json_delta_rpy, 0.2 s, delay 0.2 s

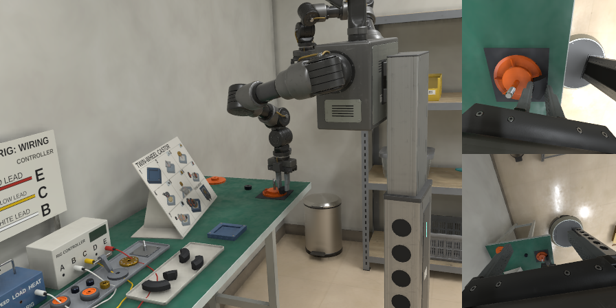R 424 -448 444, 0 0 -100, -99 -16 0, 110. L 378 -53 37, 0 0 -100, -99 12 0, 24. Base. Camera -437 1592 631, 52 -82 -23, -85 -52 -8

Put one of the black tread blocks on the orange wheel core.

{"left": {"grip": 0.00}}
